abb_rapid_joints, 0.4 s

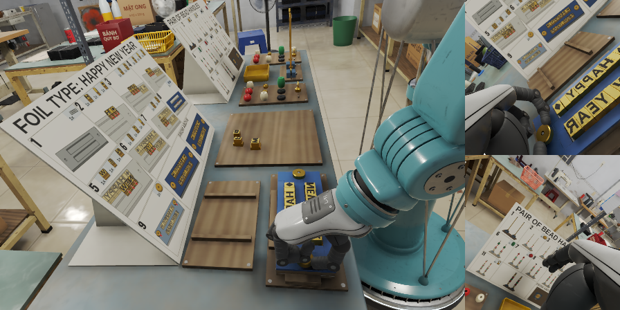R joints 41 8 -35 118 8 -114 38, 464 -90 320, 0 0 -100, 100 0 0, 96, tips 15 -12 123, 21 106 124, 4 106 125. L joints -17 83 -54 86 -63 -23 164, 215 571 15, 0 0 -100, -96 -27 0, 5, tips 7 -32 106, 29 -60 108, 6 -44 71. Torso joints 426. Base. Camera 170 822 379, 38 -73 -56, -92 -38 -13
T_ROB_R: MoveAbsJ [41.4,7.9,-34.9,117.7,8.1,-114.2,38.3], vmax, fine, tool0;
T_ROB_R: g_MoveTo 96.0;
T_ROB_R: Set_thumb [15.0,-11.9,123.1];
T_ROB_R: Set_index [21.2,105.6,124.3];
T_ROB_R: Set_middle [4.0,106.2,125.3];
T_ROB_L: MoveAbsJ [-16.8,83.4,-54.0,86.4,-63.5,-22.6,163.8], vmax, fine, tool0;
T_ROB_L: g_MoveTo 4.8;
T_ROB_L: Set_thumb [7.3,-32.3,106.4];
T_ROB_L: Set_index [29.0,-60.1,108.4];
T_ROB_L: Set_middle [6.4,-44.1,71.2];
Set_torso [426.2];
Set_base [0.0,0.0,0.0];

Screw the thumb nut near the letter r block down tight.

T_ROB_L: MoveAbsJ [-16.8,83.2,-54.0,86.1,-63.9,-22.4,164.1], vmax, fine, tool0;
T_ROB_L: g_MoveTo 13.3;
T_ROB_L: Set_thumb [13.9,-26.9,106.3];
T_ROB_L: Set_index [22.2,-67.4,108.4];
T_ROB_L: Set_middle [6.4,-44.1,71.3];
Set_base [0.0,0.1,0.0];
